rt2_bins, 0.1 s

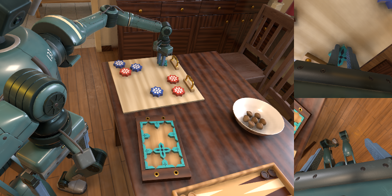R 310 -201 290, 0 0 -100, -18 -98 0, 110. L 367 662 28, 0 0 -100, -85 53 0, 20. Base. Camera 495 -372 701, -13 72 -68, 97 25 8

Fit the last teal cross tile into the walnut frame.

0 128 128 128 128 128 128 0 128 125 134 128 128 128 228 128 128 128
